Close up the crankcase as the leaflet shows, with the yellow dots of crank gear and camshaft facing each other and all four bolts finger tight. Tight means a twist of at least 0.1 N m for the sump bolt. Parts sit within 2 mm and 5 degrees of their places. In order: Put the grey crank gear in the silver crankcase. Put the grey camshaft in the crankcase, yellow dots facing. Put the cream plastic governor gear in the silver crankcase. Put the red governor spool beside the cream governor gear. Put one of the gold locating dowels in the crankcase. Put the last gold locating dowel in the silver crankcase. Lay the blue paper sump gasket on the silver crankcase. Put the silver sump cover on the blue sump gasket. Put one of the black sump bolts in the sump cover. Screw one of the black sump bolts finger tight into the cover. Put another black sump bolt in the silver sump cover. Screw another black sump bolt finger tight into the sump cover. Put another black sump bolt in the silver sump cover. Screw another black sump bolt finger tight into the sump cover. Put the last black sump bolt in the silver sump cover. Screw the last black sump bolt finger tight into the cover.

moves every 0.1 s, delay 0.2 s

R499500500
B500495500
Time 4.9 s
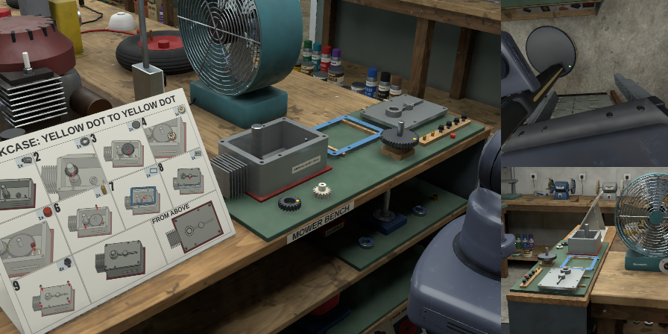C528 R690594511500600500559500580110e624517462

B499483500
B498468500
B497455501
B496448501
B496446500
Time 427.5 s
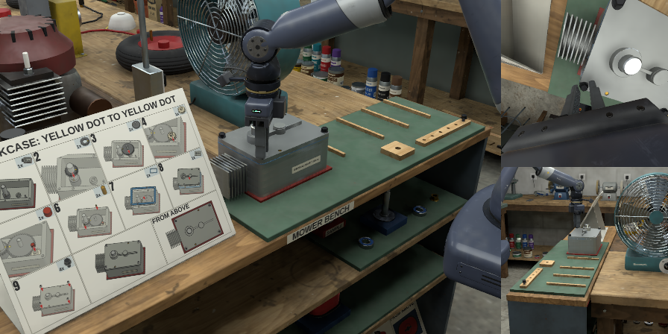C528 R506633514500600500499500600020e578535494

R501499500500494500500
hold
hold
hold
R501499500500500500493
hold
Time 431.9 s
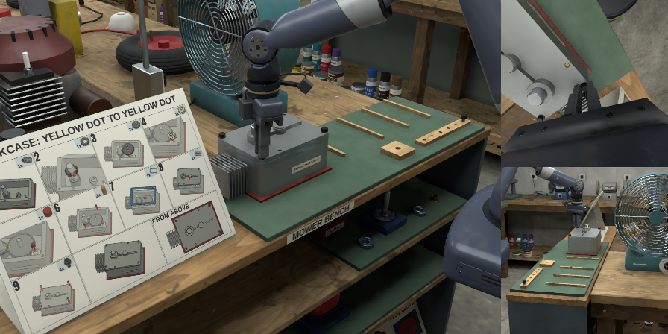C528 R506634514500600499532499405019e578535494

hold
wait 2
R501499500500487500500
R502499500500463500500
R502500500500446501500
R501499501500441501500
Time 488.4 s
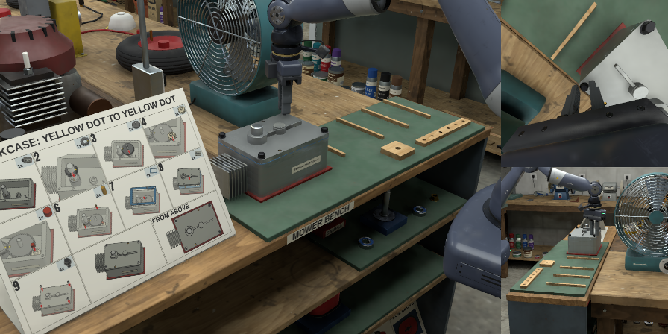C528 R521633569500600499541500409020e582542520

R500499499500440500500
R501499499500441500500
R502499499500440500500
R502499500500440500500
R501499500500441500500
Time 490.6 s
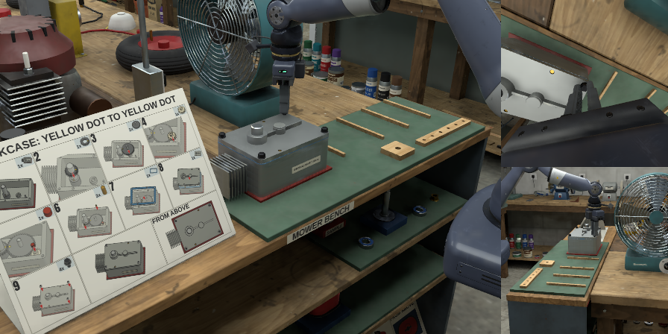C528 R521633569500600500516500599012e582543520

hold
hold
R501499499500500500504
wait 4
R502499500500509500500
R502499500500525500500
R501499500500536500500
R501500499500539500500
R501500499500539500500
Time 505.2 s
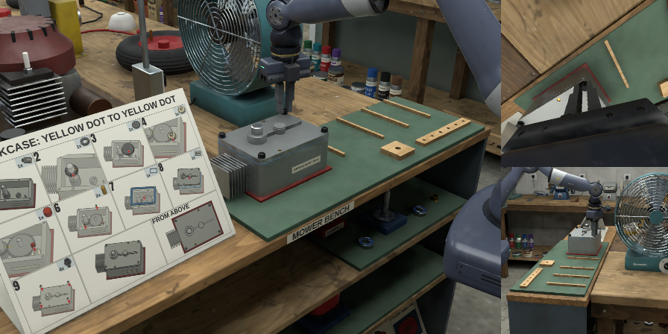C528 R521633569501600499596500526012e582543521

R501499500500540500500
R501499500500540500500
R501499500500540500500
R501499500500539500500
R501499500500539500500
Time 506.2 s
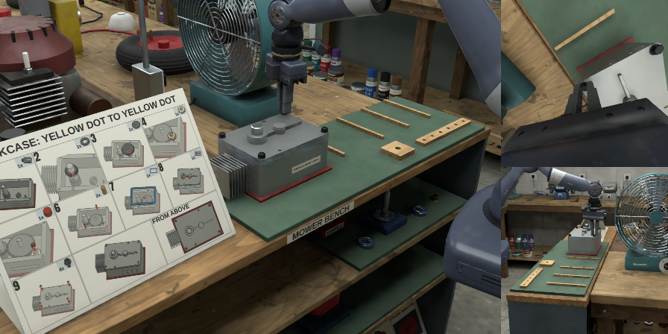C528 R521633569499600499534499406012e582542520

R501499500500531500500
R501499500500515500500
hold
hold
R501499500500500500514
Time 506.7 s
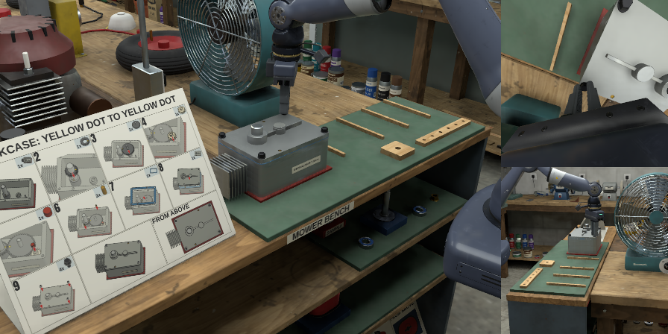C528 R521633569499600499483499401012e582542520

R501499500500500500508
hold
hold
hold
hold
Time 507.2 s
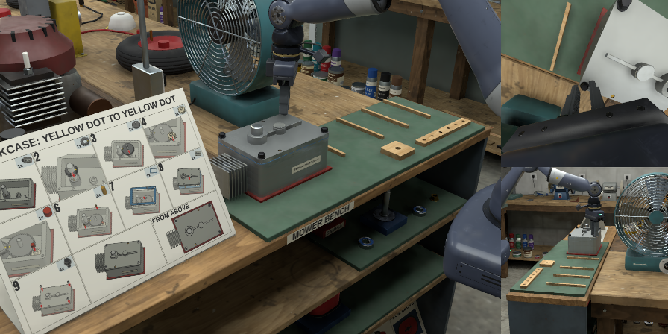C528 R521633570499600499483499401020e582542520

hold
R501499499500487500500
R501499499500463500500
R501499499500446501500
R502499500500441501500
R502499500500440500500
R501500499500440500500
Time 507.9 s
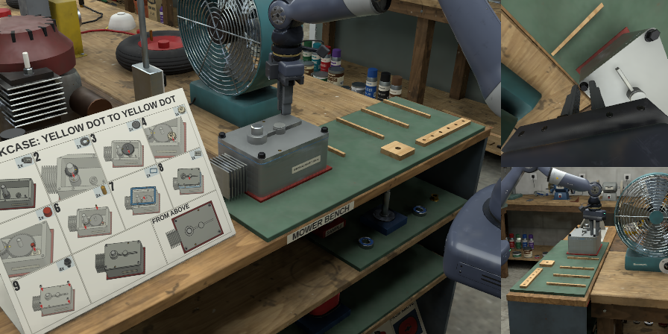C528 R521633569499600499551499414020e582542520

R500500499500440500500
R501499500500441500500
R502499500500440500500
R502499499500441500500
R501499499500440500500
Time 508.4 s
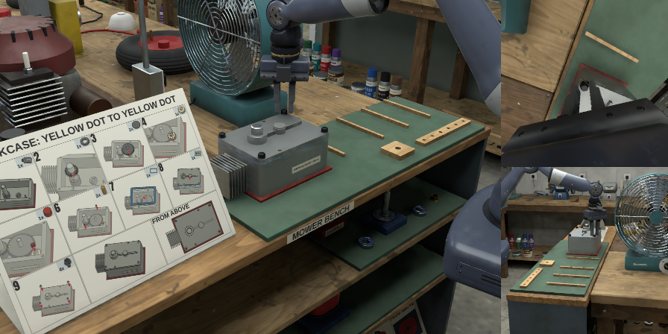C528 R521633569501600499600499508020e582543521

R501499500500440501500
R501499501500440501500
R501499500500441500500
R501499500500454500500
R501499500500478500500
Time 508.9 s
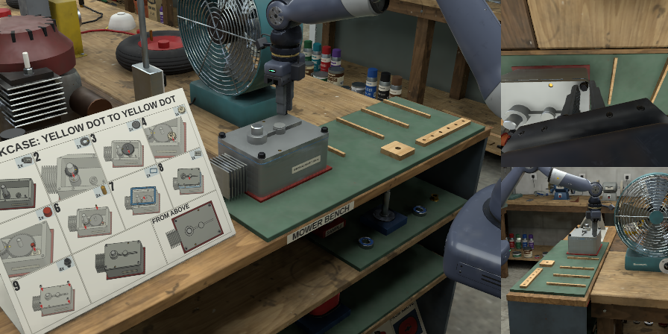C528 R521633569501600500536500593020e581543520

R502499499
hold
R501499500500500500500
hold
hold
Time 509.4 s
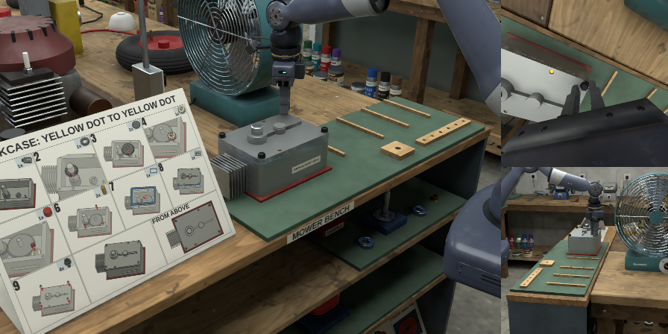C528 R521633569501600500517500599020e582543520

hold
R501499499500500500493
hold
hold
R501499500500500500495
hold
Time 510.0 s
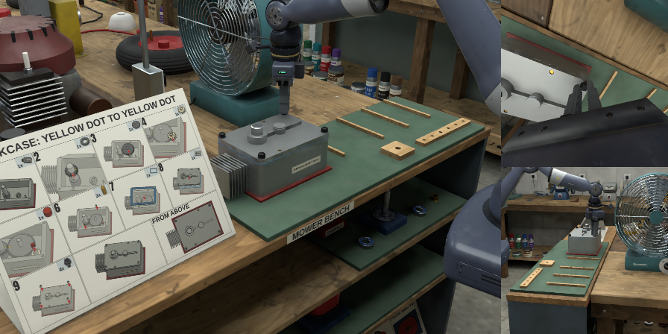C528 R521633569501600500517500599013e581543520

hold
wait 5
R501499500500509500500
R501499500500525500500
R501499500500536500500
R501499500500539500500
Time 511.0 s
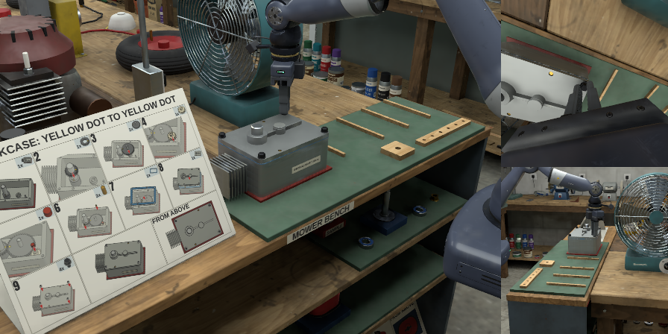C528 R521633569502600500533500594012e581543520

R501499500500540500500
R501499500500540500500
R501499500501540500500
R501499500501540500500
R501499500500540500500
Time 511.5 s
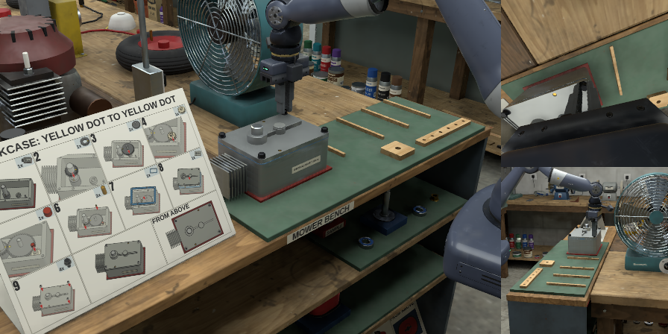C528 R521633569501600499588500547012e581543521

R501499500500539500500
R501499500500539500500
R501500500500540500500
R501500500500539500500
R501499500500539500500
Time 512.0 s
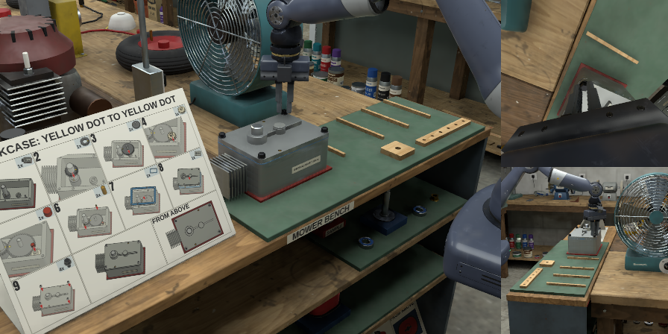C528 R521633569500600498597499474012e582543521

R501499499500540500500
R501499499500540500500
R501499500500540500500
R501499500500539500500
R501499500500539500500
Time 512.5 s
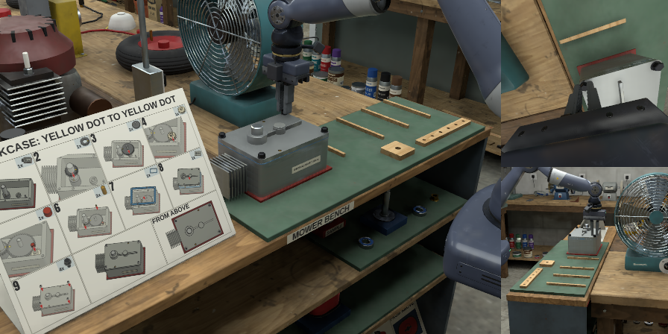C528 R521633569499600498553499415012e582543521

R501499500500539500500
R501499500500540500500
R501499499500531500500
R501499499500515500500
hold
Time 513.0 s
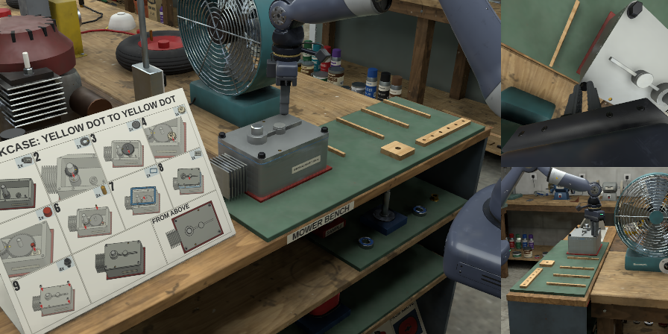C528 R521633569498600499486499401012e583542520

hold
R501499500500500500515
R501499500500500500508
hold
hold
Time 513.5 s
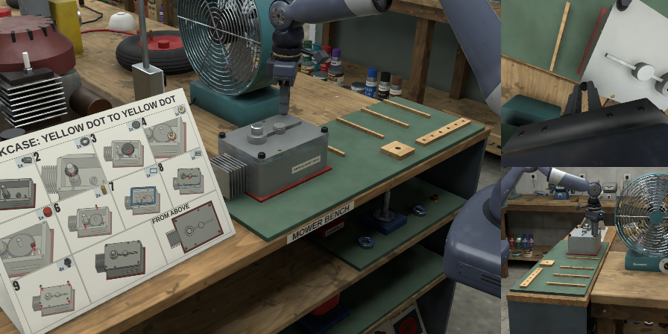C528 R521633570498600499483499402023e582542520

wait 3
R501499499
R501499499500500499500
R502499499500500498500
hold
R501499500
hold
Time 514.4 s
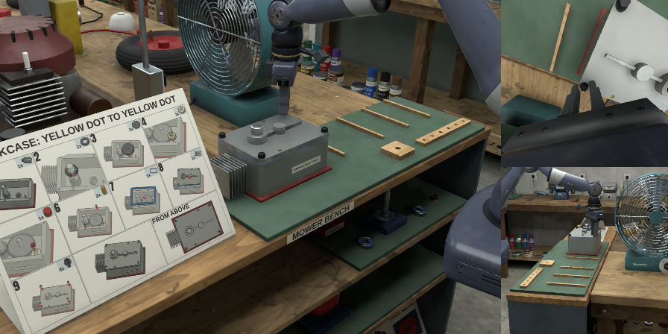C528 R521633569500600499483499401020e582543520

hold
R501499500501487500500
R501499500501463500500
R500499500500446500500
R501499500499441500500
R501499499500440500500
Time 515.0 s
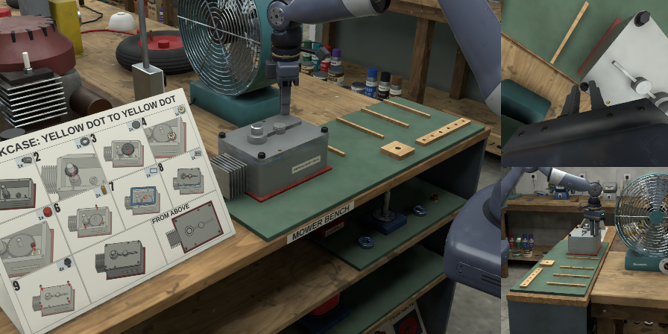C528 R521633569501600500529500404020e582543520

R501499499500440501500
R501499500500441501500
R502499501500440500500
R502499500500440500500
R501500499500441500500
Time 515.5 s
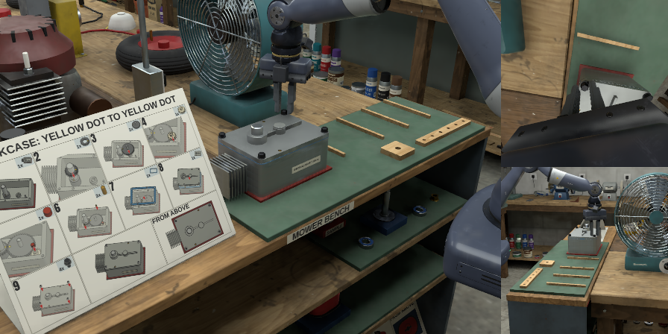C528 R521633569500600500599500485020e582543520

R501499500500440500500
R501499500500440500500
R501499500500440500500
R501499499500440500500
R501499499500454500500
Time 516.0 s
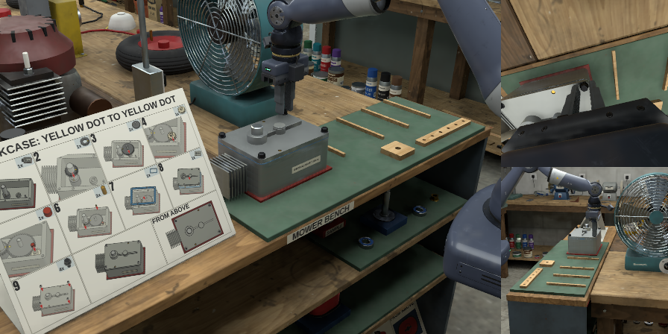C528 R521633569500600500556500583020e582543520

R501499499500478500500
hold
hold
hold
hold
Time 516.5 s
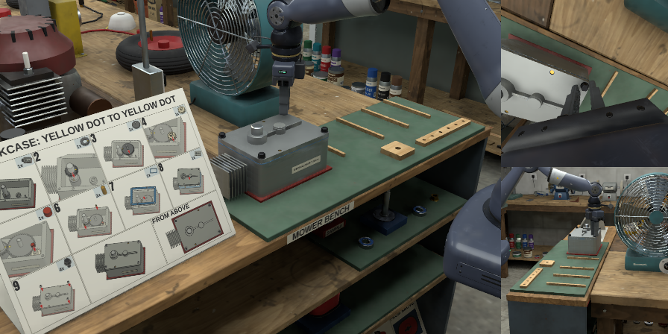C528 R521633569500600500517500598020e582543520

R501499500500500500493
hold
R501500500500500500494
R502500500500500501495
hold
R502500500500500500496
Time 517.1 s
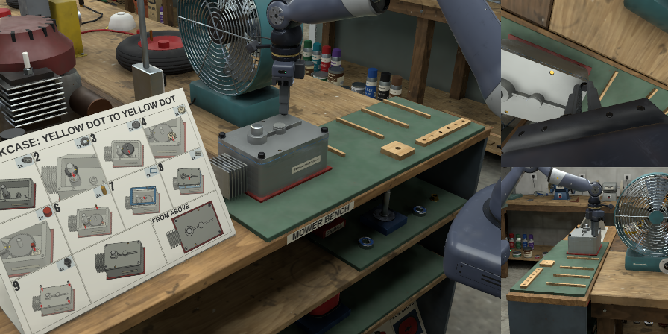C528 R521633569500600500517500598012e582543520

hold
R501499500
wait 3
R501499500500509500500
R501499500500525500500
R501499500500536500500
R501499500500539500500
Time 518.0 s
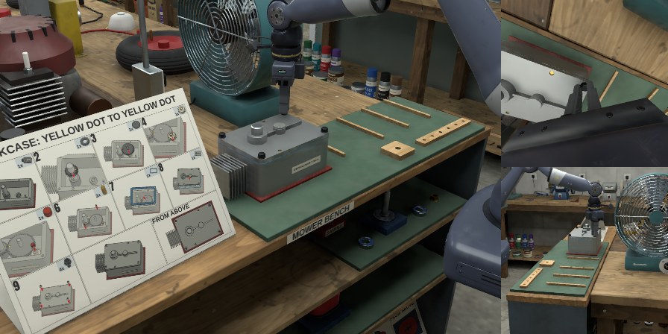C528 R521633569500600500528500596012e582543520

R501499500500539500500
R501499500500539500500
R501499500500540500500
R501499500500540500500
R501499500500539500500
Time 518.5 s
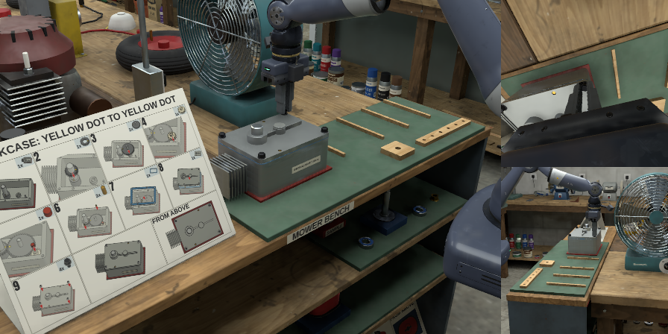C528 R521633569500600500585500553012e582543520

R501499500500539500500
R501499500500540500500
R501499500500540500500
R501499500500540500500
R501499500500539500500
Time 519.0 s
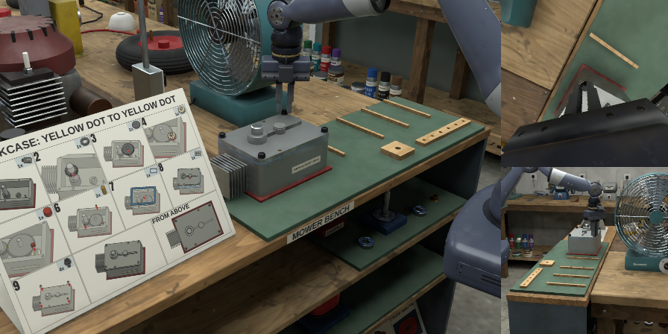C528 R521633569500600500598500481012e582543520

R501499500500539500500
R501499500500539500500
R501500500500540500500
R501500500500540500500
R501500500500539499500
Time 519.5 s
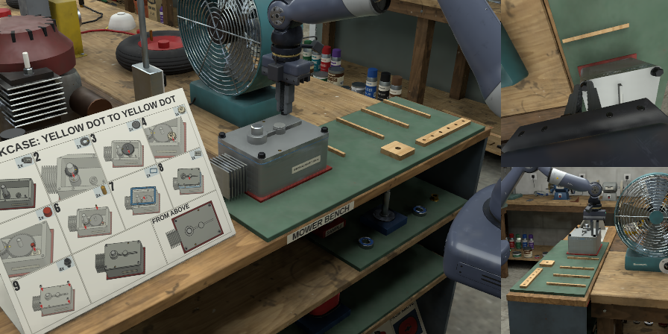C528 R521633569500600500559500419012e582543520

R501499499500539499500
R501499499501539500500
R501499500501531500500
R501499500500515500500
hold
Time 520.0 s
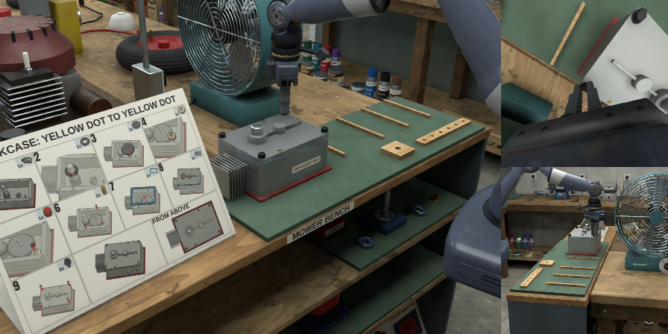C528 R521633569500600500490500400012e582543520

hold
R501499500500500500514
R501499500500500500508
hold
hold
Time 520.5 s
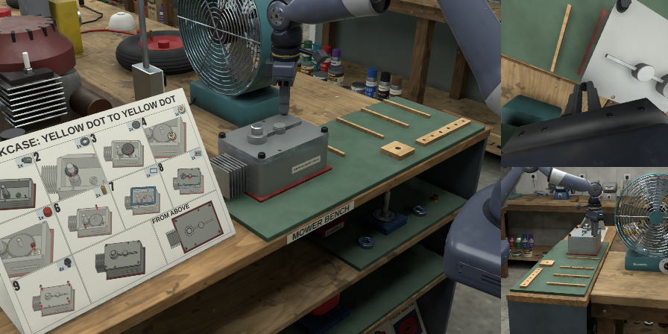C528 R521633570501600500483500401020e582543520

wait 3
R501499499500487500500
R501499499500463500500
R501499500500446501500
R501499500500441501500
R502499500500440500500
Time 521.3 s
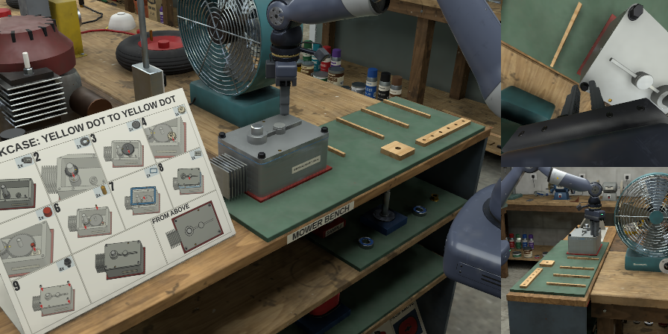C528 R521633569501600500519500402020e582543520

R501499499500440500500
R501500500500440500500
R501500500500441500500
R501499500500441500500
R501499499500441501500
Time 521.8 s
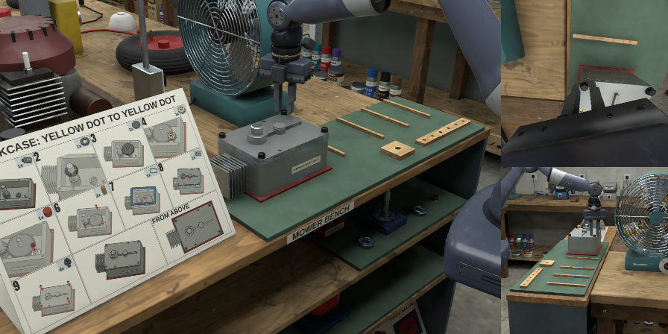C528 R521634569500600500597500475020e582543520

R501499499500440501500
R501499500500440500500
R501499500500441500500
R501499500500441500500
R501499500500454500500
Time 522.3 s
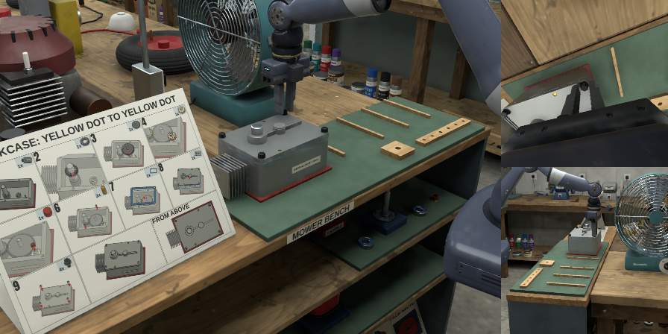C528 R521633569499600500565500576020e582542520

R501499499500478500500
hold
R501499500
R501500500500500500500
hold
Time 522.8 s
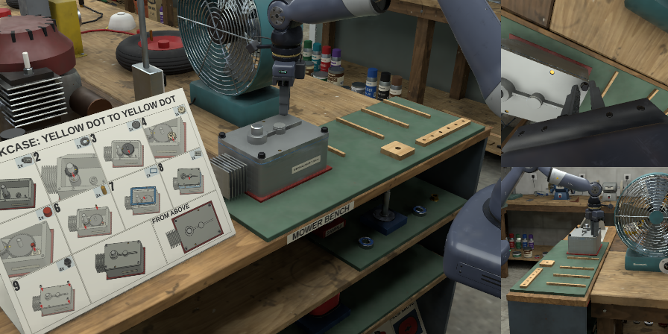C528 R521633569499600499517501599020e582543520

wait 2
R501499500500500500493
hold
R501499500500500500494
R501499500500500500495
hold
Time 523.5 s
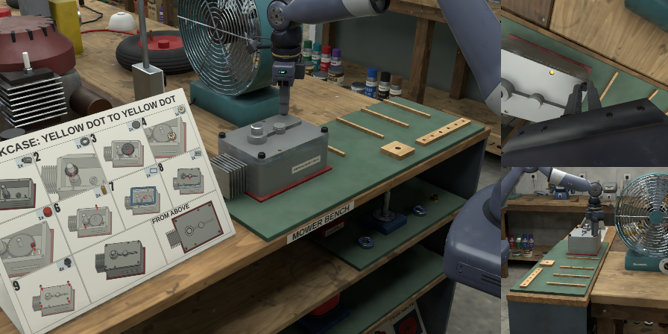C528 R521634569500600499517501599013e582543520

R501499500501500500496
hold
hold
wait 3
R501499500500509501500
R501499500500525501500
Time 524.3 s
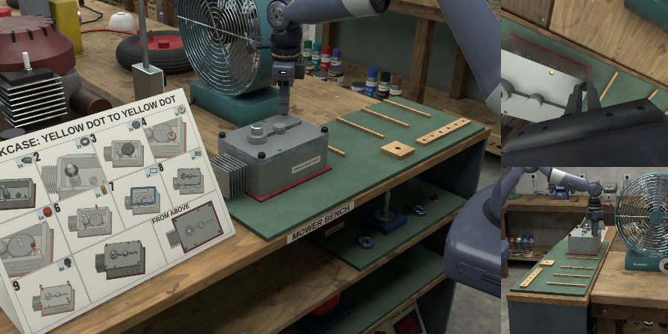C528 R521634569500600500517500599012e582543520

R501499500500536500500
R501499500500540500500
R501499500500540500500
R501499500500539500500
R501499500500539500500
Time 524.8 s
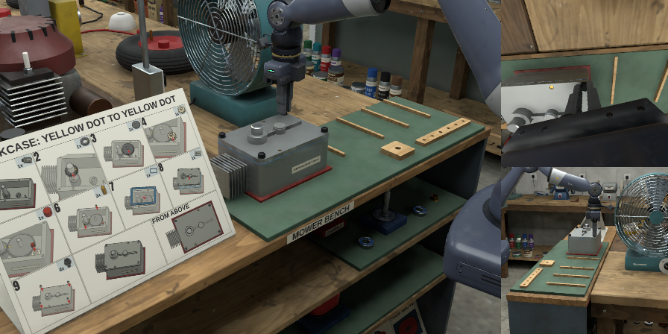C528 R521634569500600500571500570012e582543520

R501499500500540500500
R501499500500539500500
R502499500500539500500
R502499500500540500500
R502499500500540500500
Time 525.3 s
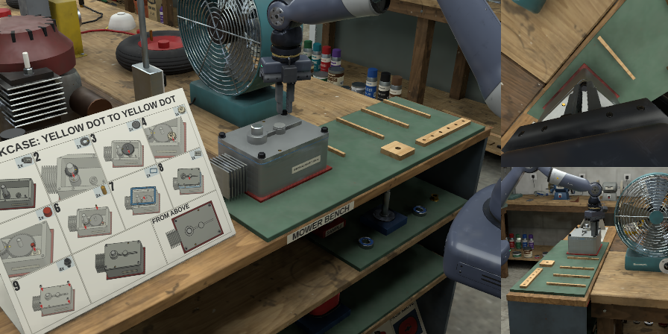C528 R521634569500600500600500504012e582543520

R501499500500539500500
R501499499500539500500
R501499499500540500500
R501499499500540500500
R501499500500540500500
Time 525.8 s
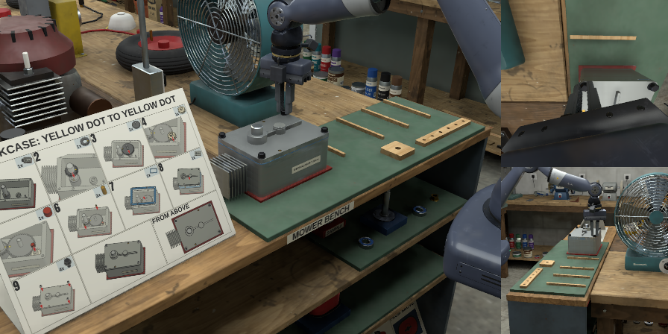C528 R521634569500600500576500435012e582543520

R501499500500539500500
R501499500500539500500
R501499499500540500500
R501499499500540500500
R501499499500531500500
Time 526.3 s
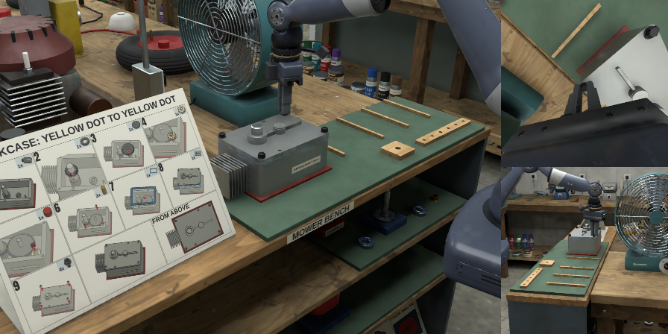C528 R521634569500600500511500401012e582543520

R501499499500515500500
hold
hold
R501499500500500500515
R501499500500500500508
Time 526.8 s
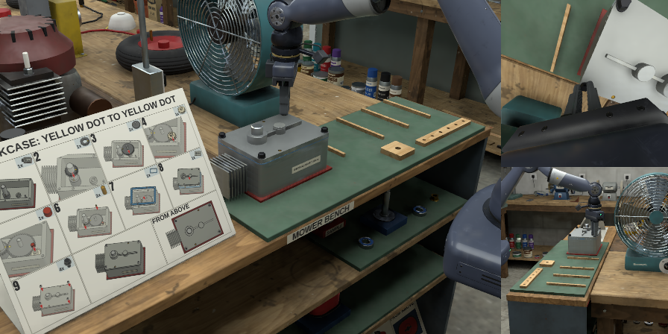C528 R521634569500600500482500402012e582543520

hold
hold
hold
R501499499500487500500
R501499499500463500500
R501499500500446501500
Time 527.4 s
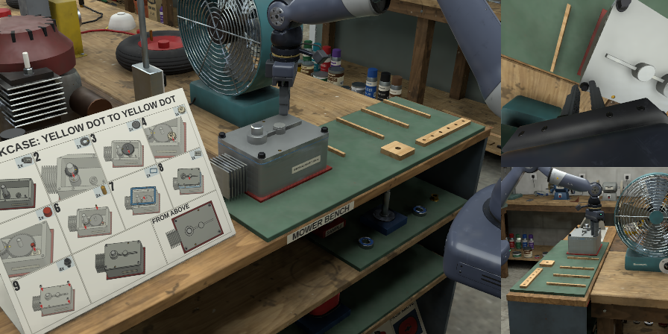C528 R521634570500600500485500401020e582543520

R501499500500441501500
R501499500500440500500
R501499500500440500500
R501500500500441500500
R502499499500441500500
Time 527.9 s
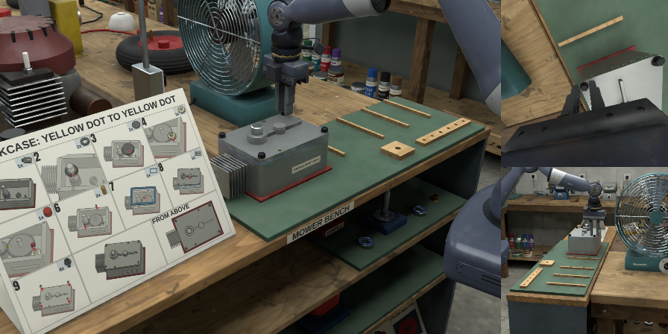C528 R521634569500600500576500435020e582543520

R501499499500440500500
R501499500500440501500
R501500500500440500500
R501499500500441500500
R501499499500440500500
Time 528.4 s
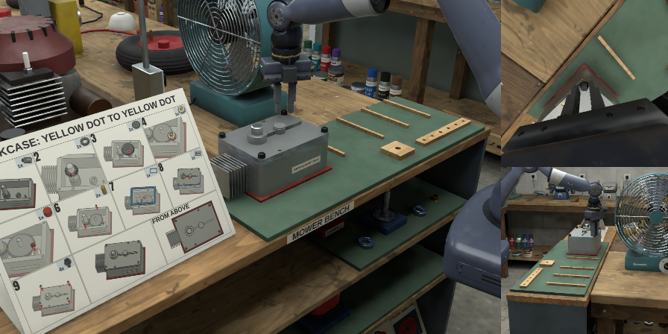C528 R521634569500600500592500540020e582543520

R501499500500441500500
R501499500500454500500
R501499499500478500500
hold
R501499500
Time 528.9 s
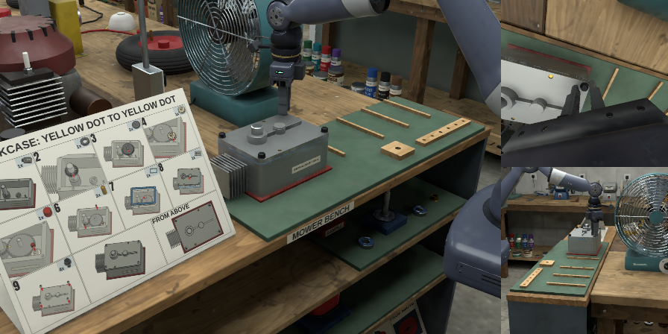C528 R521634569500600500519500598020e582543520

hold
hold
hold
R501499500500500500493
hold
R502499499500500500493
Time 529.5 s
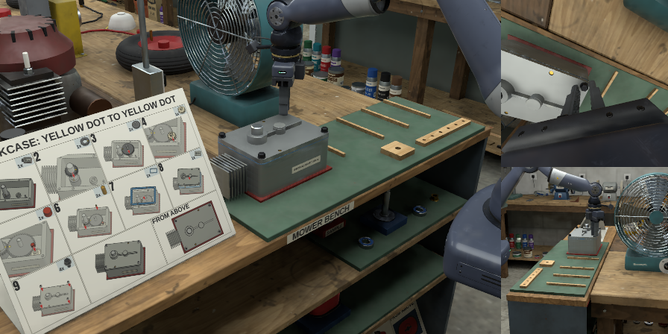C528 R521634569500600500518500598017e582543520

R502499499500500501495
hold
R502499500500500500496
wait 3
R501499500
hold
hold
R501499500500507500500
